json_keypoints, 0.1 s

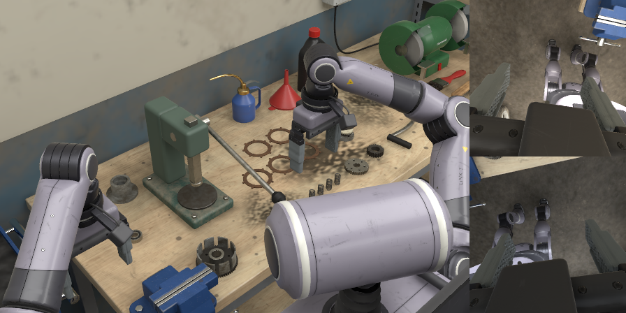R 378 -251 348, 2 0 -100, 0 -100 0, 94. L 376 251 375, 0 0 -100, 0 -100 0, 94. Camera -240 466 1049, 62 -51 -60, -65 -76 -3
{"right": {"points": [376.0, -250.9, 468.2, 377.9, -193.8, 348.3, 377.9, -307.8, 348.2]}, "left": {"points": [376.2, 251.7, 495.4, 376.1, 194.4, 375.5, 376.1, 308.4, 375.3]}}

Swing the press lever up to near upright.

{"right": {"points": [374.6, -251.9, 452.7, 385.0, -194.9, 333.2, 385.1, -308.9, 333.2]}, "left": {"points": [376.0, 251.7, 495.5, 375.9, 194.3, 375.6, 375.9, 308.3, 375.3]}}
